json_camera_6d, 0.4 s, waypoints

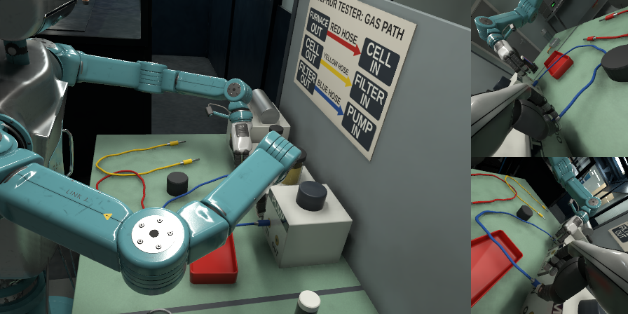R 52 109 889, 4 85 53, -14 -52 84, 30, tips 15 24 124, 21 69 125, 4 69 125. L 11 41 1102, 0 88 48, -18 -47 86, 7, tips 17 -35 124, 22 -56 126, 4 -57 125. Base. Camera 656, 11 -85 -51
{"right": {"position": [0.052, 0.109, 0.889], "rotation": [-0.989, 0.111, -0.098, -0.142, -0.522, 0.841], "gripper": 0.030, "thumb": [0.015, 0.024, 0.124], "index": [0.021, 0.069, 0.125], "middle": [0.004, 0.069, 0.125]}, "left": {"position": [0.011, 0.041, 1.102], "rotation": [-0.984, 0.085, -0.156, -0.177, -0.474, 0.863], "gripper": 0.007, "thumb": [0.017, -0.035, 0.124], "index": [0.022, -0.056, 0.126], "middle": [0.004, -0.057, 0.125]}, "base": [0.000, 0.000, 0.000]}

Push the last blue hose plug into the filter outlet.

{"right": {"position": [0.052, 0.109, 0.890], "rotation": [-0.989, 0.111, -0.098, -0.142, -0.522, 0.841], "gripper": 0.030, "thumb": [0.015, 0.024, 0.124], "index": [0.021, 0.069, 0.125], "middle": [0.004, 0.069, 0.125]}, "left": {"position": [0.006, 0.041, 1.102], "rotation": [-0.983, 0.095, -0.159, -0.185, -0.475, 0.860], "gripper": 0.000, "thumb": [0.017, -0.050, 0.119], "index": [0.020, -0.044, 0.121], "middle": [0.004, -0.051, 0.123]}, "base": [0.000, 0.000, 0.000]}
